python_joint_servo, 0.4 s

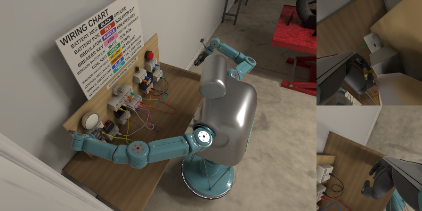R joints 144 116 -115 113 -80 85 -71, 392 -458 967, 44 80 -41, 9 -49 -87, 10, tips 17 29 107, 18 65 108, 7 43 74. L joints 118 51 -112 42 -42 92 -83, 610 393 1031, 24 -92 -31, 14 -29 95, 0, tips 17 -35 106, 20 -56 108, 6 -45 63. Torso joints 227. Base. Camera 15 678 1927, 35 -52 -78, -87 -49 -6
right.servo_j([2.520, 2.018, -2.006, 1.966, -1.404, 1.486, -1.238])
right.gripper.move(0.010)
right.move_thumb(0.017, 0.029, 0.107)
right.move_index(0.018, 0.065, 0.108)
right.move_middle(0.007, 0.043, 0.074)
left.servo_j([2.064, 0.885, -1.956, 0.726, -0.725, 1.601, -1.444])
left.gripper.move(0.000)
left.move_thumb(0.017, -0.035, 0.106)
left.move_index(0.020, -0.056, 0.108)
left.move_middle(0.006, -0.045, 0.063)
torso.move(0.227)
base.move(0.000, 0.000, 0.000)

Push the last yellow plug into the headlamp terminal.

right.servo_j([2.521, 2.014, -2.010, 1.964, -1.404, 1.483, -1.237])
right.move_thumb(0.018, 0.029, 0.106)
right.move_index(0.017, 0.065, 0.108)
left.servo_j([2.041, 0.841, -1.949, 0.647, -0.716, 1.623, -1.469])
left.move_thumb(0.021, -0.056, 0.093)
left.move_index(0.022, -0.037, 0.094)
